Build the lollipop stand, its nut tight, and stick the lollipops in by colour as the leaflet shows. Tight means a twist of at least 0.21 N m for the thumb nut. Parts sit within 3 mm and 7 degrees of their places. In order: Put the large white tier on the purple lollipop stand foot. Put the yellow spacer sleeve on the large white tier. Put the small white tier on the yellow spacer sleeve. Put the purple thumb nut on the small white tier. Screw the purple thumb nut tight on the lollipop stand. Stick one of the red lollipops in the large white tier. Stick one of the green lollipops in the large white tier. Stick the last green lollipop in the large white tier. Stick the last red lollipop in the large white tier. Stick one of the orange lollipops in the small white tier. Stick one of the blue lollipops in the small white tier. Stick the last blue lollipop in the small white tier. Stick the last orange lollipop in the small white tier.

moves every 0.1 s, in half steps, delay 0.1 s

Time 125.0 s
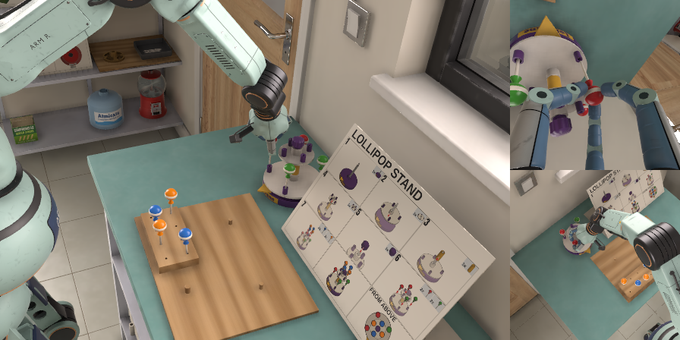C538 R520690532514585550488451586021t500481646i515508645m483509646e451575484

R500506500
R500508500
R500508500
R500508500
R500510500i490494496m513489493
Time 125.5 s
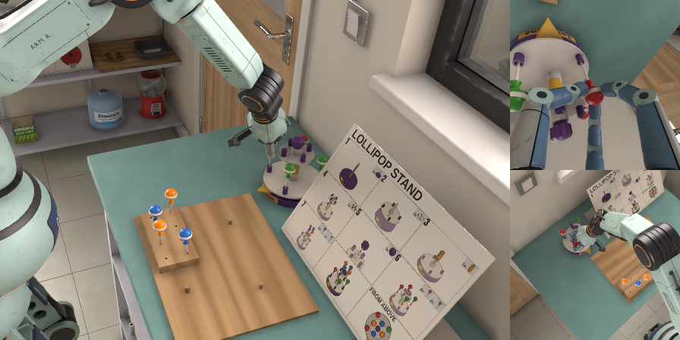C538 R520692532514586550487452587021t500481646i515508645m483509646e452577484

R500512500
R500510500
R500510500
R500510500t500512495i490494495m514489492
R500508500t500513494i489493494m515489491
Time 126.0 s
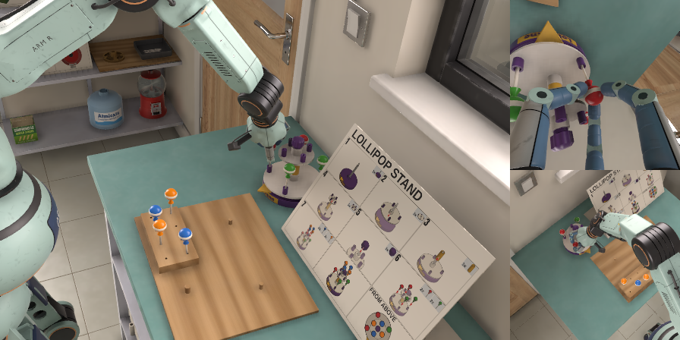C538 R520695532514586550487452587021t500480646i515508646m482509646e453578484

hold
Rt500514493i487492492m517487489
R500504500t500516492i485491491m519486488
Ri485490491
Rt500512494i489493494m515489491
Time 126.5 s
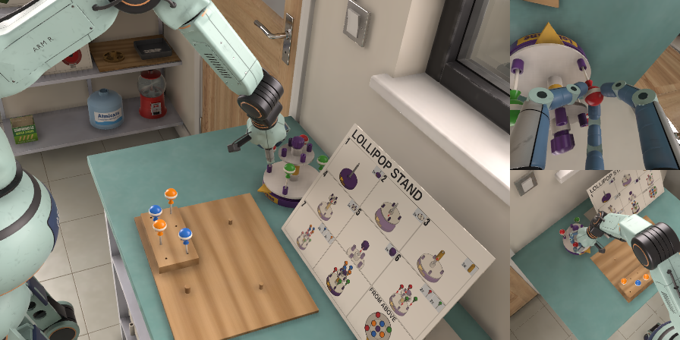C538 R520695532514585550487452587022t500480645i515509645m482510646e453578484

Rt500504498i496497498m505496497
Rt500499500i501500500m499500500
Rt500497500i503501500m498501500
Rt500497500i503501500m498501500
Ri502501500
R500498498
R497490494
R497482492
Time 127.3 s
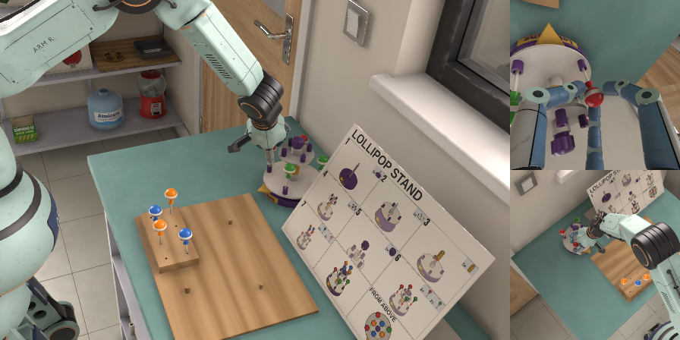C538 R520695531514586550487452587028t500477645i518510645m479511646e453578484

R496472488i502501500
R495468483t500499501i503502501m499501501
R483470470502500500500t500498501i503502501
R471474456502498498500
R452486437501496496500m499501500
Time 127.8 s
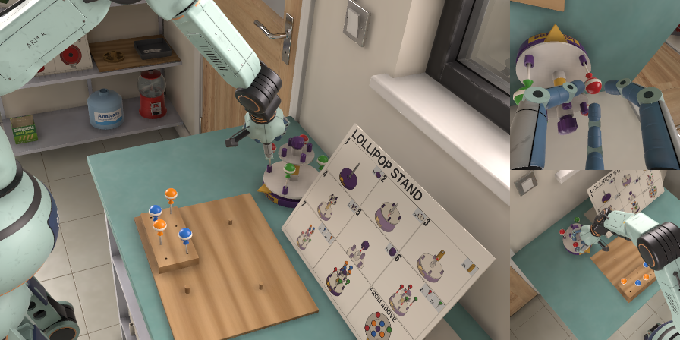C538 R517688526515585551487451586032t500476646i521512646m478512647e448570480

R435496421503494493500i501501500
R426504412507492493500t500499500
R421508407507490493500
R420508403507490491500
R418508401506490489500
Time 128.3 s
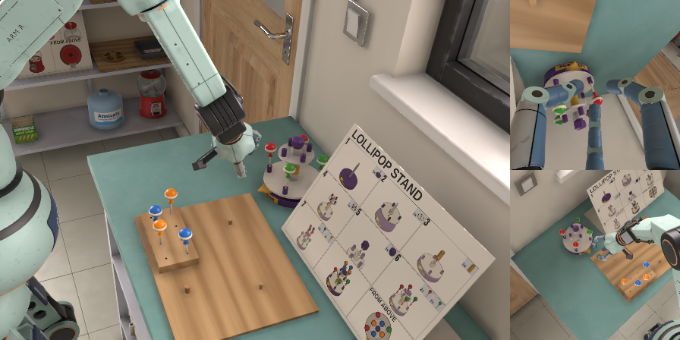C538 R498687503518581556478448583035t500475646i522513646m478512647e441561466

R418510403506490489500
R421510405509488491500
R421508405509488491500
R421508405507490491500
R426510412505492491500
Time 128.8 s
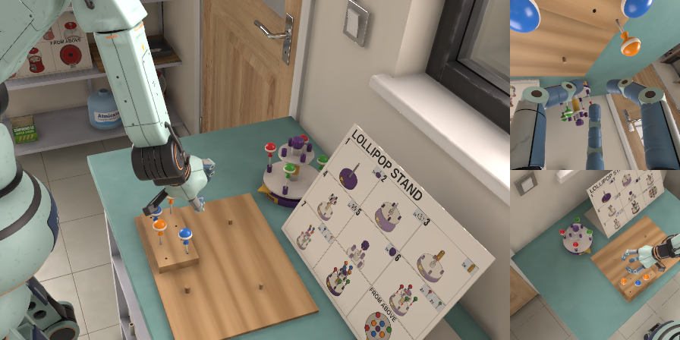C538 R476689477521574564464445576035t500474646i522513646m478512647e437560446

R433510421505492493500
R443512434504494497500
R456514450502496498500
R472522476
R490524498
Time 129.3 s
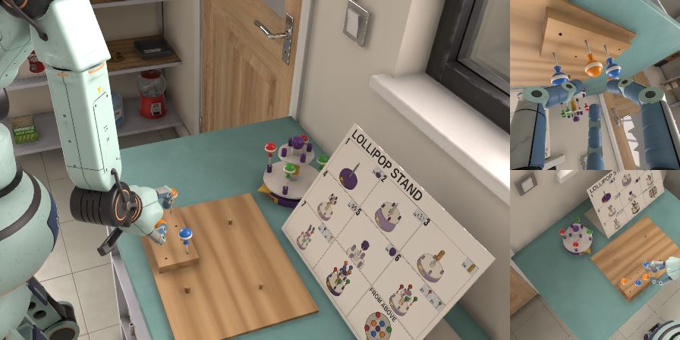C538 R460692460523570567458445572035t500474646i522513646m478512647e434563431

R499516504
hold
hold
hold
R503516510
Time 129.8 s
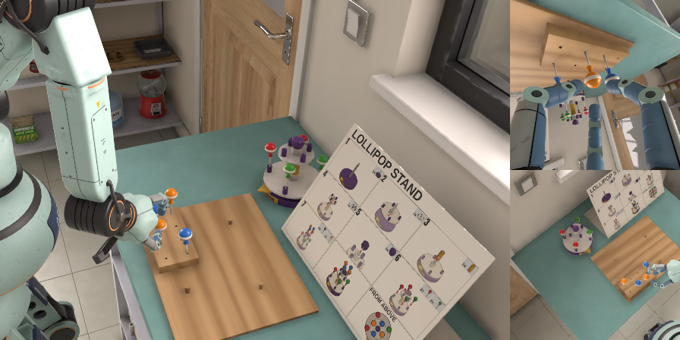C538 R460695460522571567458445572035t500474646i522513646m478512647e436565430

R507532519
R507534521
R507526517500500500500
R503514510
hold
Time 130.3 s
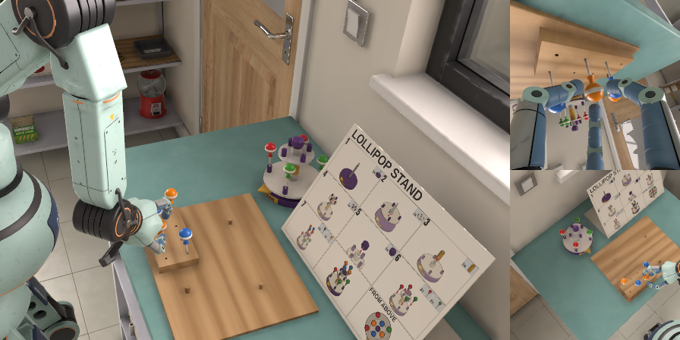C538 R461702464522571567458445572035t500474646i522513646m478512647e442571430

hold
Rt500504500i496498500m505498500
hold
Rt500504500i496498500m505497500
Rt500501500i500499500m501499499
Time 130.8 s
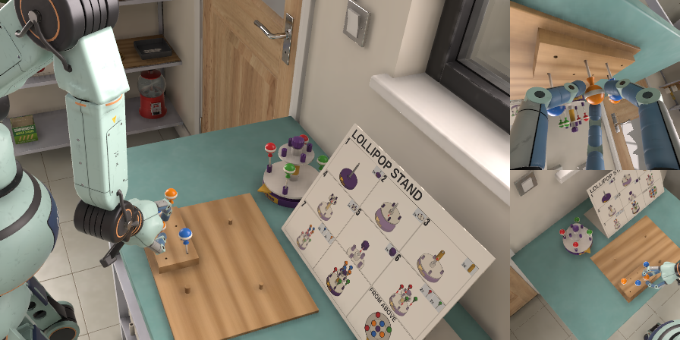C538 R461702464522571567458445572026t500478646i518511646m482511647e442571430

Rt500505498i494496497m507496497
Rt500511495i486492493m514492492
Rt500517492i479488488m521488488
hold
R500496500i481489489m519489489
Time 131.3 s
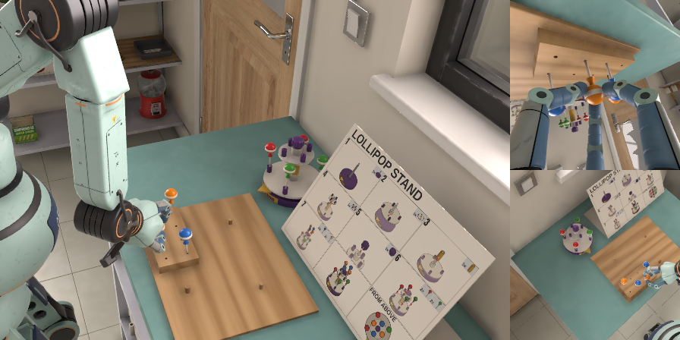C538 R461702464522571567458445572021t500481645i516509645m485509645e442571430

R500482500
R500466502
R512452514
R529444530500502500500
R551448553500504500500
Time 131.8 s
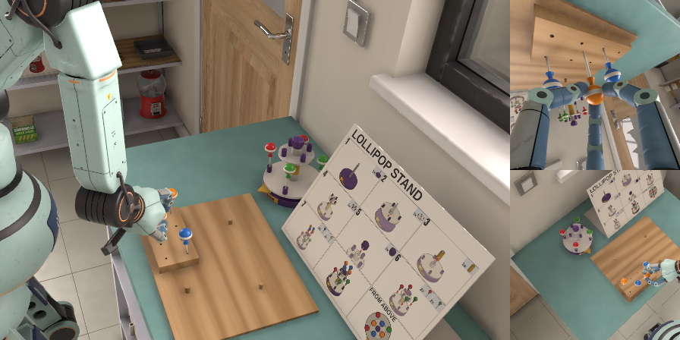C538 R464692467522571567458445572021t500481645i516510645m485509645e436562437

R569456570500506500500
R579464579502508500500
R583466582502510498500
R584468584500512498500
R582468585500514498500i482488489
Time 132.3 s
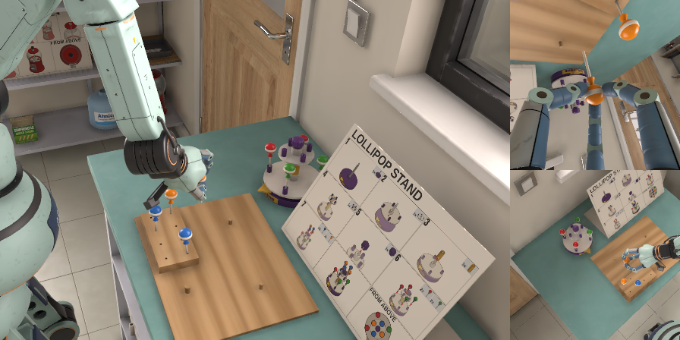C538 R486681488527571564464446576021t500481645i516510645m485509645e435557456

R584468584502514500500
R584468584502514500500
R584470584500514498500
R584470584500514498500
R584468584500512498500
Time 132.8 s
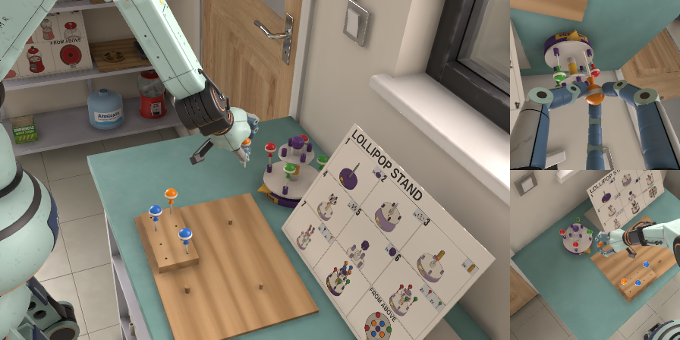C538 R509673512535571561473446580020t500481645i516509645m485509645e436557470

R581470581500512498500
R576474573502510498500
R567480565502508498500
R556488552500506498500
R545498542
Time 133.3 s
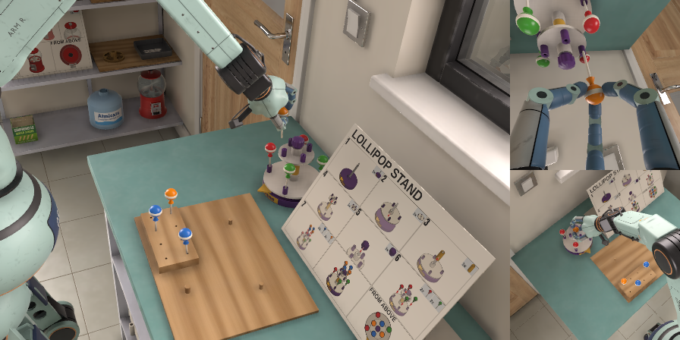C538 R528666531540571558479446581020t500481645i516509645m485509645e440563479

R528510526
R514520510i482487489m517489490
R504514501500502500500
hold
hold
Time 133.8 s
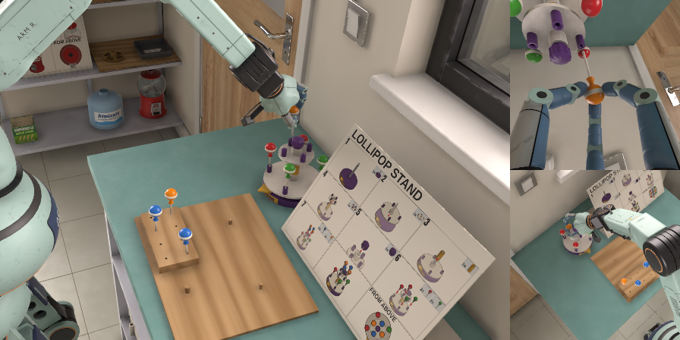C538 R532669534541571557480446582020t500480646i516509645m485508645e444566481

hold
R500502500
R501504504497500505500
R503506506491500507500
R505508503491500505500
R502508502
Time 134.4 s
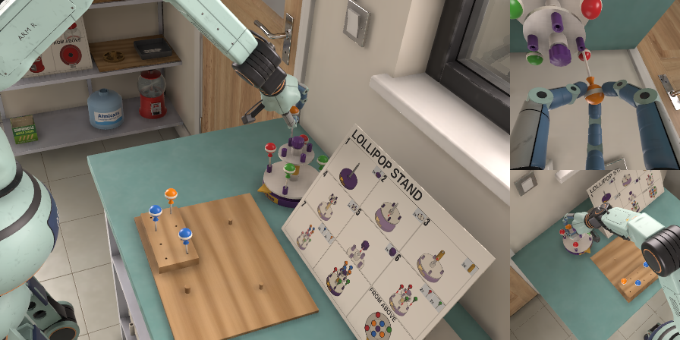C538 R532670535538575554482449584020t500480646i516509645m485508645e444567482

R500508500
R500508498
R500508498
R500508500
R500510500i483486489
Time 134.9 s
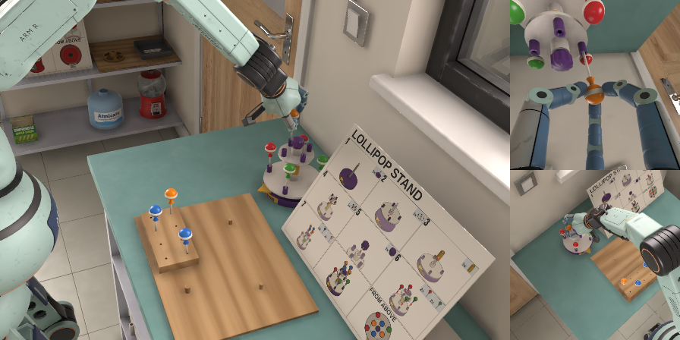C538 R532673535538576553482449584020t500480646i516509645m485508645e445568483

R500510500
R500510500
R500510500
R500510500
R500510500
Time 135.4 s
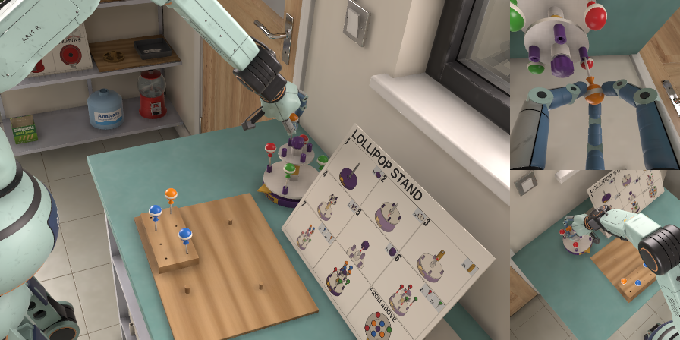C538 R532675535538576553482449584020t500480646i516509645m486508645e446569483

R500508500
hold
R500500500
hold
hold
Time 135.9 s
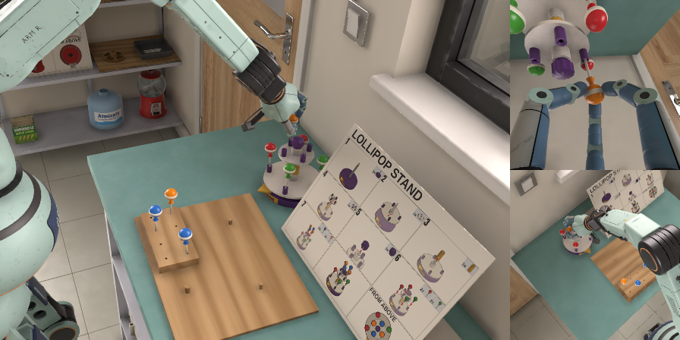C538 R532676535538576553482449584020t500480646i516509645m486508645e446569483

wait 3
Rt500508497i491493496m508494496
Rt500499500i499500500m501500500
Rt500498500i502501500m498501500
Rt500497500i503501500m497502500
hold
